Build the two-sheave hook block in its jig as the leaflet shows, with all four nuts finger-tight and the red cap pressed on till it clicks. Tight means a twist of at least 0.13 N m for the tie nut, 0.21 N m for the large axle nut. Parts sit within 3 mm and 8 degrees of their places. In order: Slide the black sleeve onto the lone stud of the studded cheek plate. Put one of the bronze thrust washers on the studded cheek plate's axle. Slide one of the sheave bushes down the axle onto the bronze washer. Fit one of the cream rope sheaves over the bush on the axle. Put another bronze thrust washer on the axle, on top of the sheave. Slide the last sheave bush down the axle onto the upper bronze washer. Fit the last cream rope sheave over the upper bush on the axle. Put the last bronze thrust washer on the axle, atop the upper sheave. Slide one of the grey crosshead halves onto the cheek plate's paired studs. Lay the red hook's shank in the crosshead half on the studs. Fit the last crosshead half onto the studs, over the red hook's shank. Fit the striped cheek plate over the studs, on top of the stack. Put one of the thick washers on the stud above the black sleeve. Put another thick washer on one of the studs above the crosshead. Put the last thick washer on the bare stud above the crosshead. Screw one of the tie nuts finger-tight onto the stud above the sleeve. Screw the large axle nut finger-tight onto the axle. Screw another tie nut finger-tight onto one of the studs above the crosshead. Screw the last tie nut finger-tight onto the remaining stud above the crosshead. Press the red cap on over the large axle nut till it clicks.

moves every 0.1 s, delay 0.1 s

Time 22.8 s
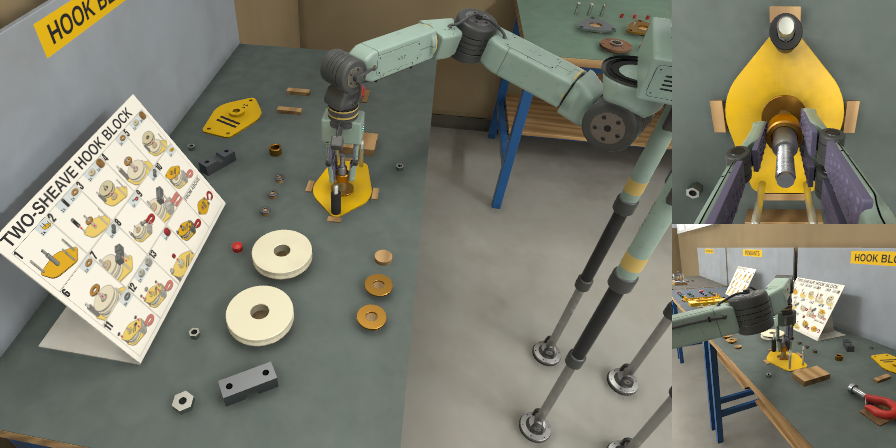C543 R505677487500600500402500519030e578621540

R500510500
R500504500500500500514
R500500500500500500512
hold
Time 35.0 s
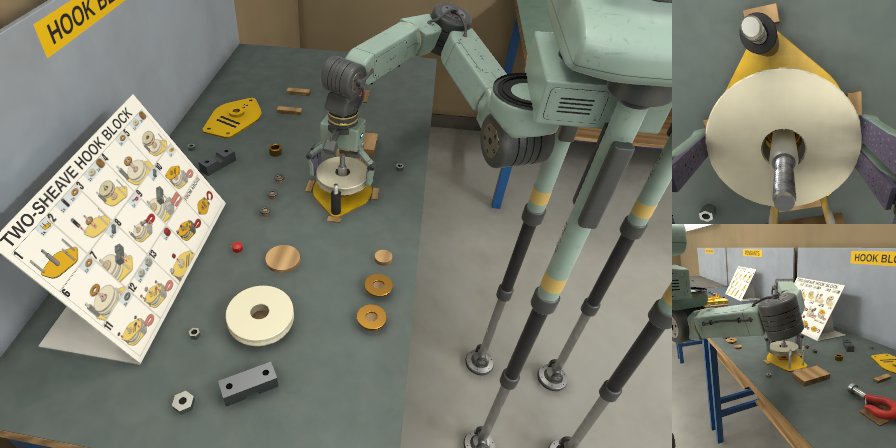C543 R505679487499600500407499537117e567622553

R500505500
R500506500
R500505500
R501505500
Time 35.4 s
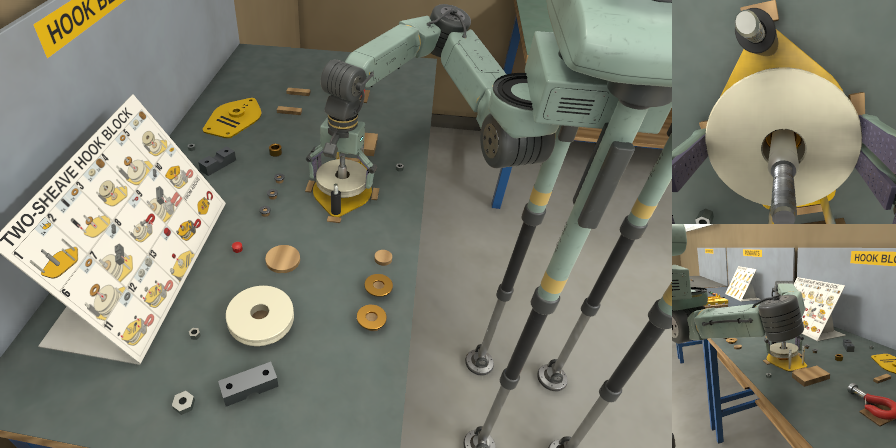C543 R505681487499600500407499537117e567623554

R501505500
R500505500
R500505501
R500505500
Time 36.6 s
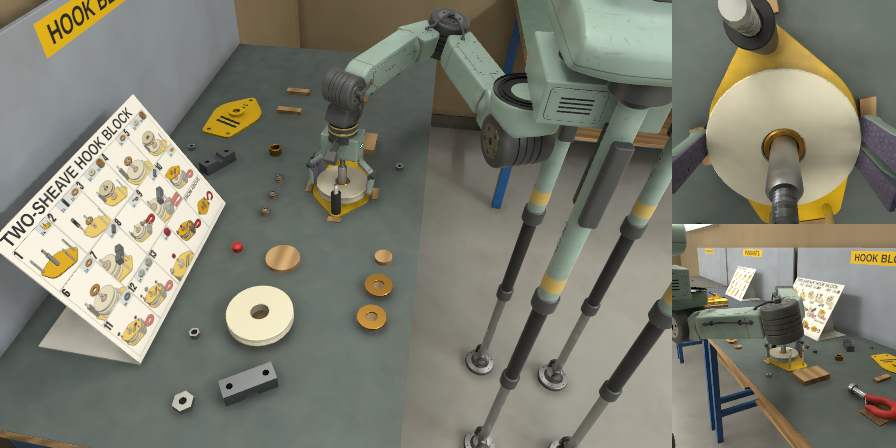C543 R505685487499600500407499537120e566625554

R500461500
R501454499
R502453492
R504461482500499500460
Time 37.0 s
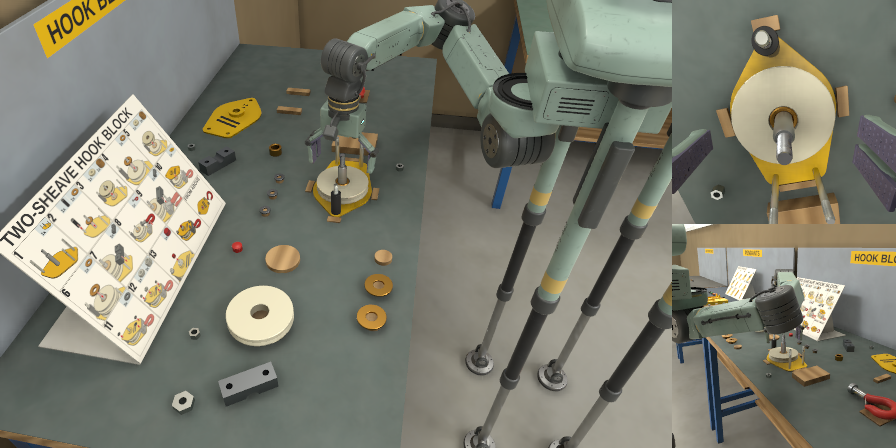C543 R505668487499600500407499537120e567618553

R507479468500497499460
R510495455500496499460
R511505449500496499460
R511507447500496500460
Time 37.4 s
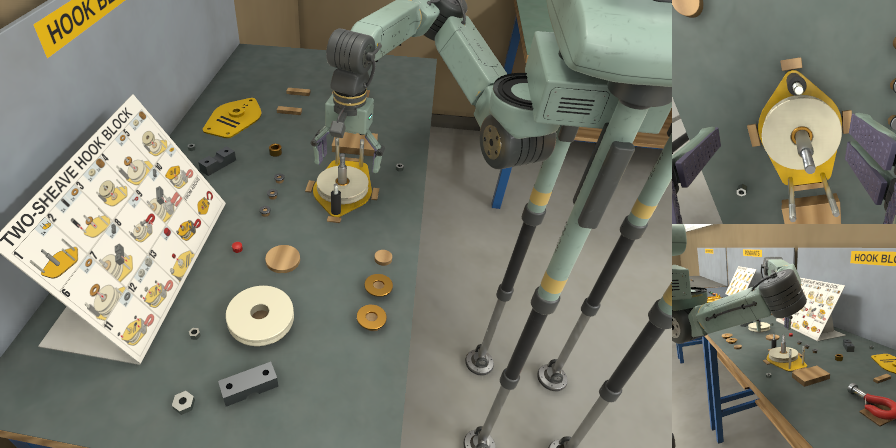C543 R508661472499600500406499533106e560610548

R512506448500496500500e455503478
R512506449499496500500e453507474
R511507448499496499500e456500469
R511506449500496499500e454505464
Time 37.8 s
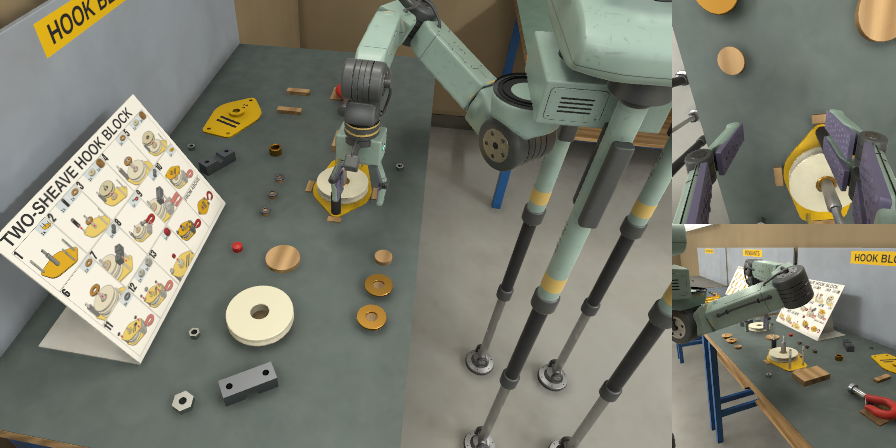C543 R513663450499600500404499528071e542608537

R512506448499496500500e455507459
R511506448499496500500
R512507449499496500500e464501453
R511509451499496500500e465510453
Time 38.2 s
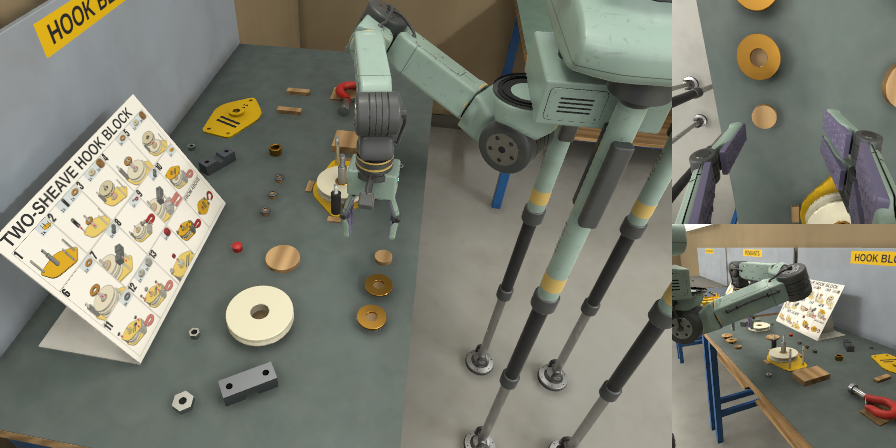C543 R518666428500600501402500522070e524608520

R508518463e473515463
R506525475499498500500e483511474
R503526488e491510488
R501522495
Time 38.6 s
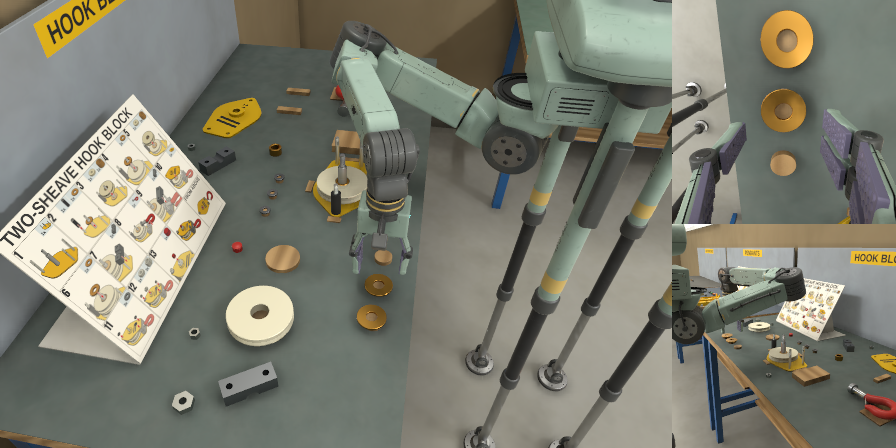C543 R521674414500600501402500518070e513612504

R500513500
hold
hold
hold
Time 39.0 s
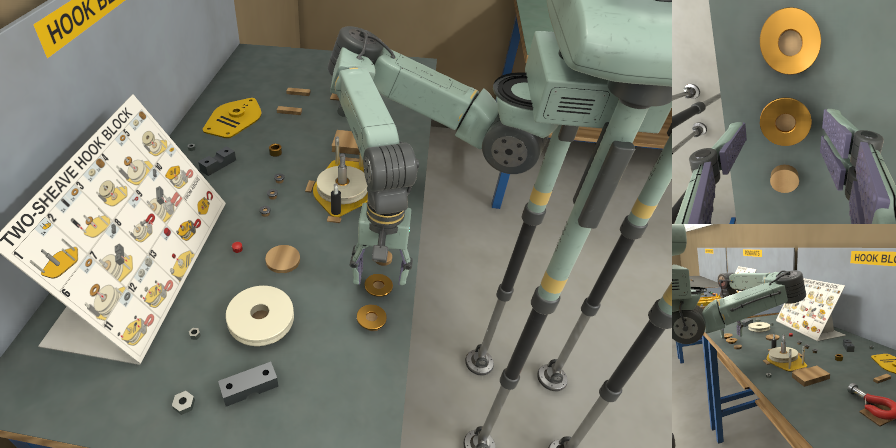C543 R522678413500600500402500518070e511615503

R499505500
R499510500
R499511500
R499509500
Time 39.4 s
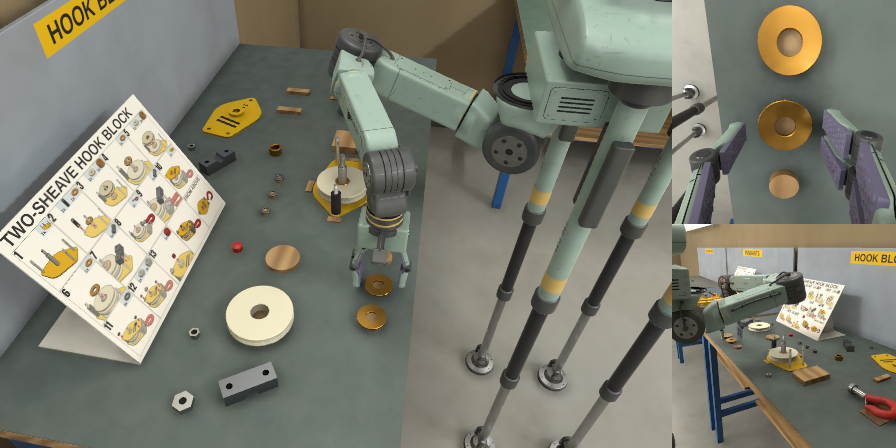C543 R521681413500600500402500518070e511616503

R500505500
hold
hold
R500500500500500500468
hold
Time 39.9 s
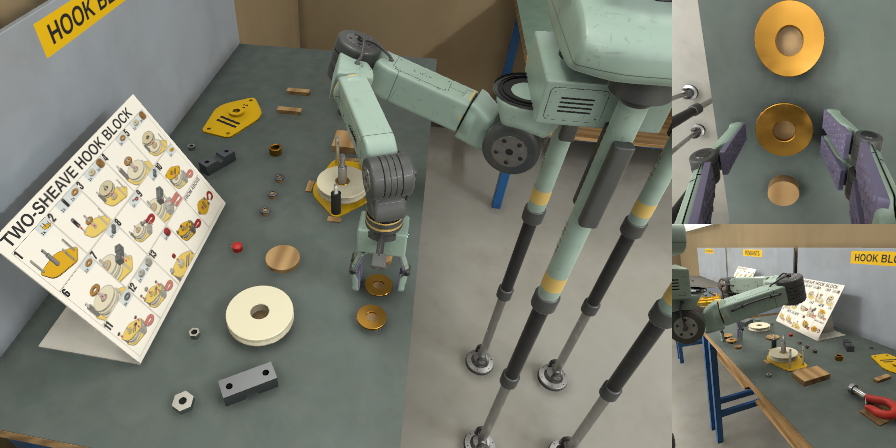C543 R521683413500600500402500518070e511617503

hold
hold
hold
hold
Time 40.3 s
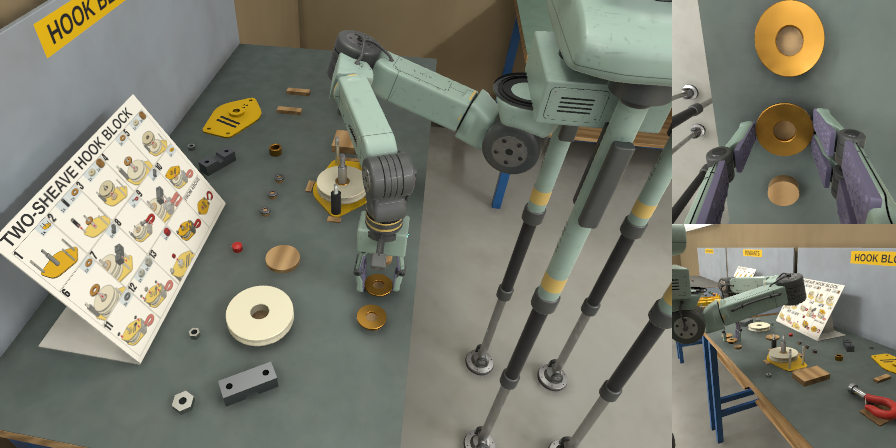C543 R521683413500600500402500518052e511617503

hold
hold
R499489504
R498478511
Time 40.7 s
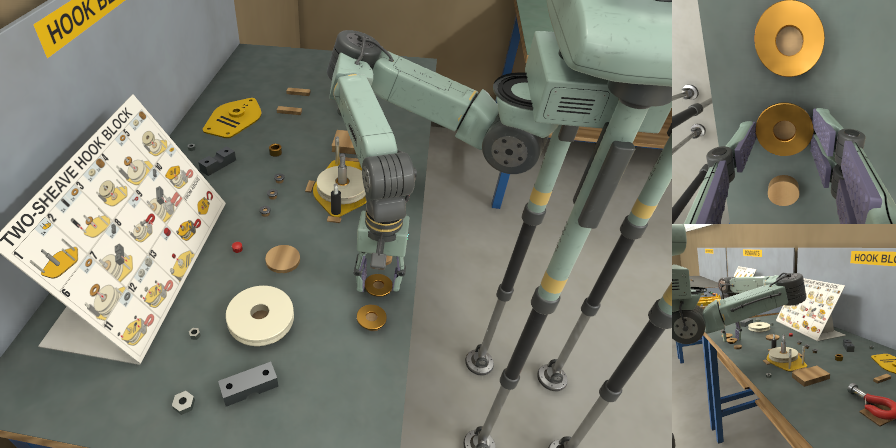C543 R521683413500600500402500518052e511617503

R494474527
R491477541
R490480548
R489480549
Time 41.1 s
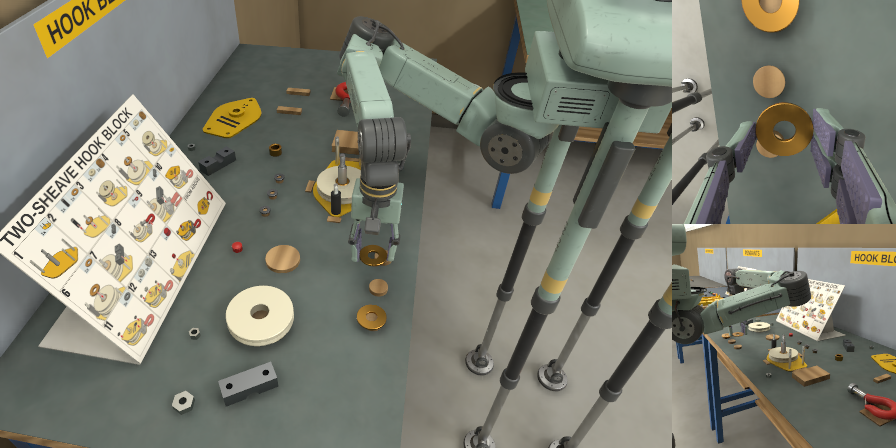C543 R518672426500600499402500518052e517614515

R489480550
R489481551e534510538
R489481552
R489481551e540499531
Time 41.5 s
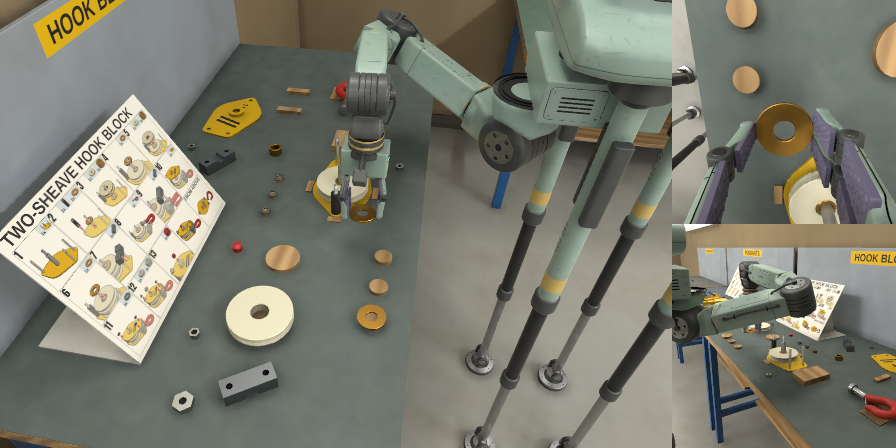C543 R514664447500600499402500518052e532617533

R489481550e543490526
R489480551e546485522
R489481550e544485517
R489483548e537492514
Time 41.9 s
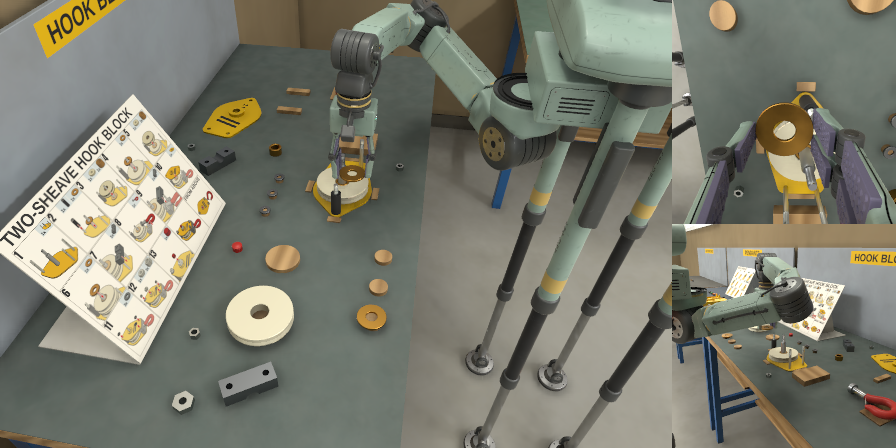C543 R509656469500600499402500518052e550615545

R490492545e535492511
R491504539e529496509
R494518525e517505507
R498527509
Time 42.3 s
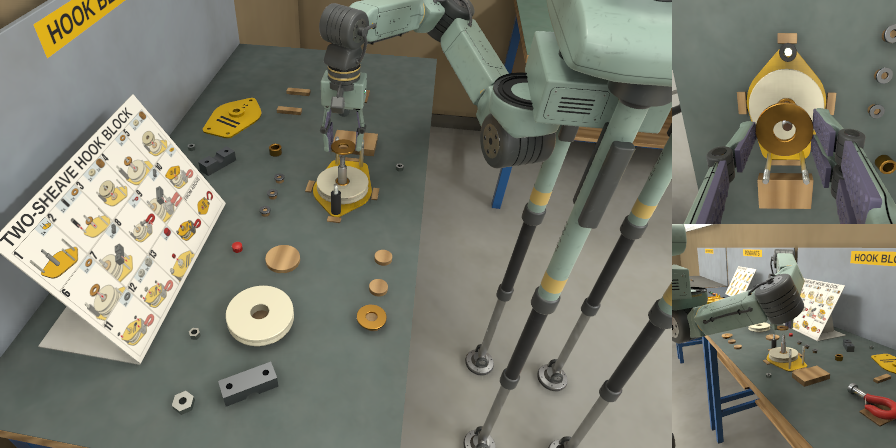C543 R505654487500600499402500518052e565612550

R500528501
R500522500
R500512499
hold
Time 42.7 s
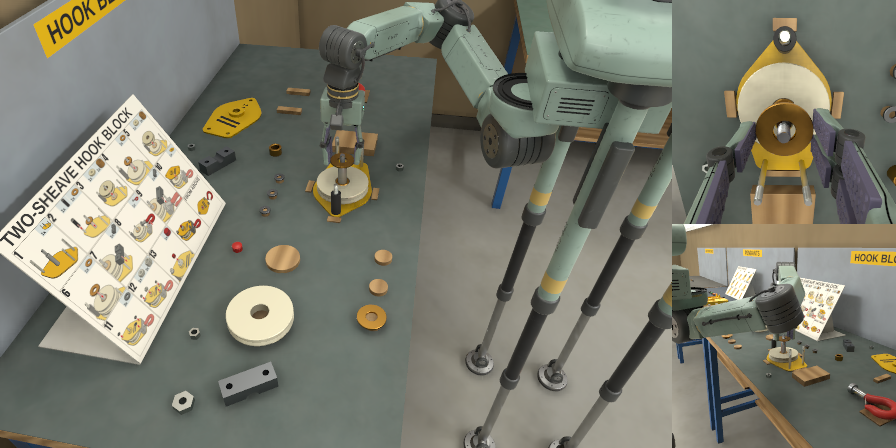C543 R505665488500600500402500518052e567617552

hold
hold
R501504500
R501507500
R500507500
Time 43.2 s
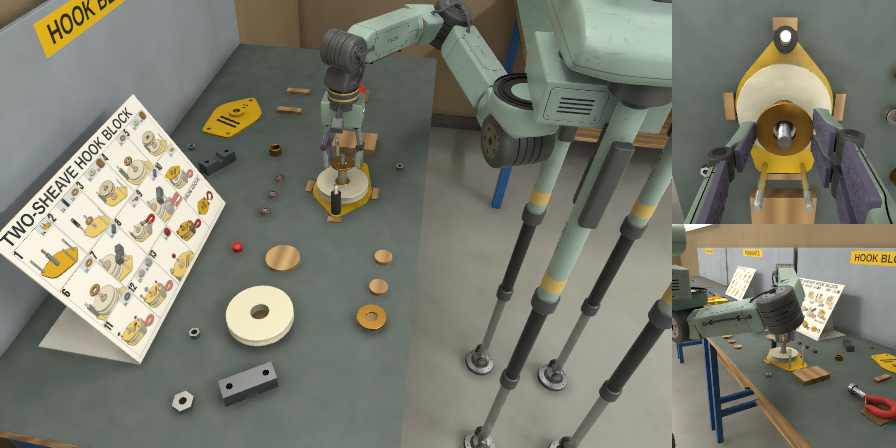C543 R505666488500600500402500518052e567618552

R500506500
hold
hold
hold
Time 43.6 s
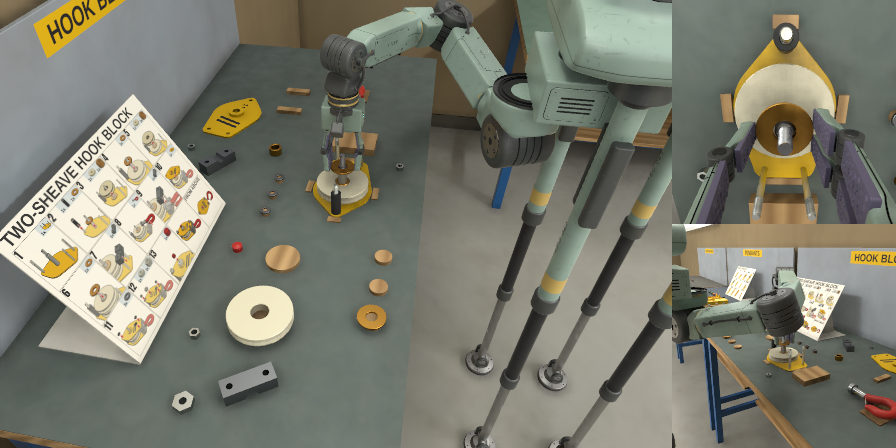C543 R505668488500600500402500518052e567619553

R500510500
R500520500
R500524500
R500519500
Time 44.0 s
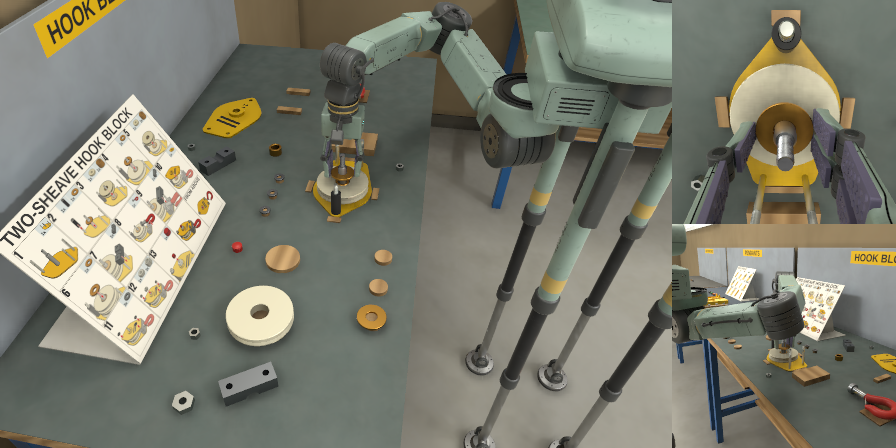C543 R505674488500600500402500518052e567621553

R500511499
R500504500500500500514
R500500500500500500513
hold
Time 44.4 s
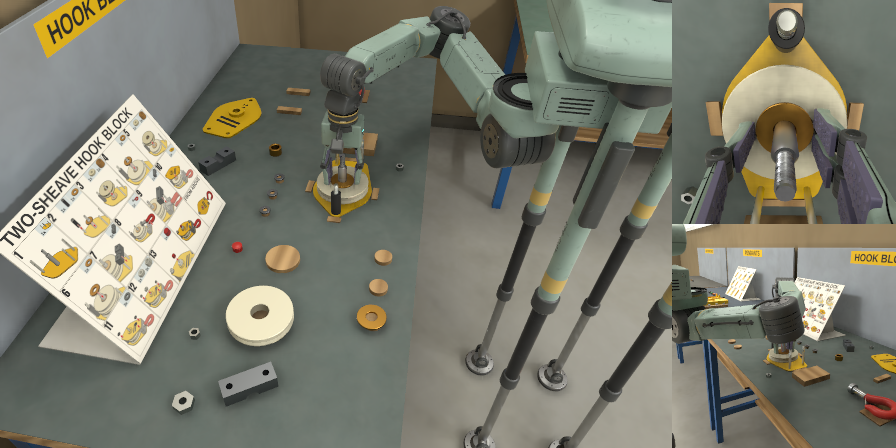C543 R505678488500600500402500518057e566624554

hold
hold
hold
R500488500
R500474500
